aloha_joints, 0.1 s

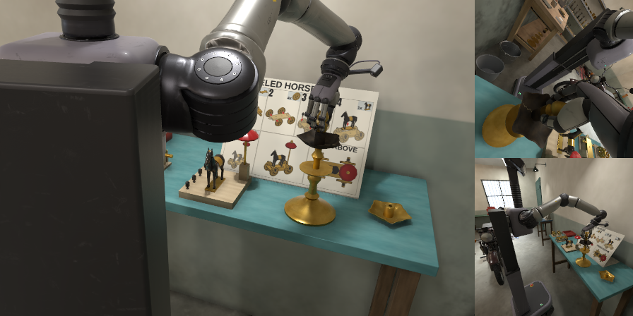R joints 119 7 -43 67 -151 100 -14, 431 -363 242, 0 -1 -100, -84 54 -1, 19, tips 13 23 104, 18 53 106, 3 55 105, -10 48 102. Torso joints 838. Base. Camera -431 -215 566, 90 5 -44, 7 -100 4
[2.075, 0.117, -0.754, 1.162, -2.638, 1.744, -0.241, 0.23, 0.013, 0.023, 0.104, 0.018, 0.053, 0.106, 0.003, 0.055, 0.105, -0.010, 0.048, 0.102, 0.838, 0.000, 0.000, 0.000]

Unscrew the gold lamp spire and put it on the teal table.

[2.048, 0.070, -0.789, 1.161, -2.658, 1.745, -0.378, 0.05, 0.013, 0.036, 0.100, 0.017, 0.044, 0.103, 0.003, 0.051, 0.104, -0.010, 0.047, 0.102, 0.838, 0.000, 0.000, 0.000]
